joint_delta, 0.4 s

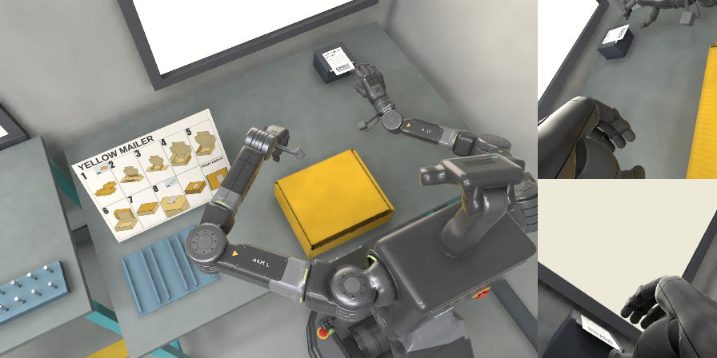R joints 47 34 -63 71 -64 -38 121, 708 -238 887, 87 -1 -50, 50 0 87, 40, tips 15 20 124, 21 74 125, 4 74 125, -13 75 122, -27 77 109. L joints 87 48 -86 100 82 -54 8, 523 147 948, -1 0 -100, -70 71 0, 30, tips 15 -25 124, 21 -69 125, 4 -69 125, -12 -70 122, -28 -72 109. Torso joints 286. Base. Camera -122 443 2112, 44 -17 -88, -43 -90 -4

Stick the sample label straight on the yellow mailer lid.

R531432488346396525621501t500500500i500500500m499500500r500501500l500500500 L500499500499501500499501t500500500i500500500m500500500r500500500l500500500 B500500500
